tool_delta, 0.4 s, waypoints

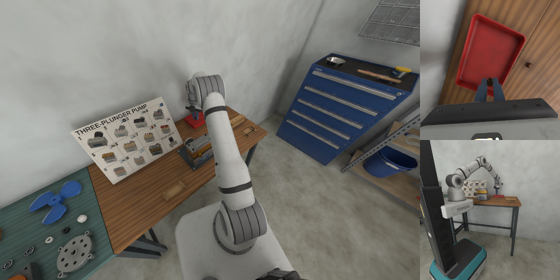R -98 625 752, 0 100 0, 94 0 -34, 12. Base. Head -20 49. Camera 1484, 0 75 66, 100 0 0

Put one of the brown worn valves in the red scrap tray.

R501499508500500500488 B500500500
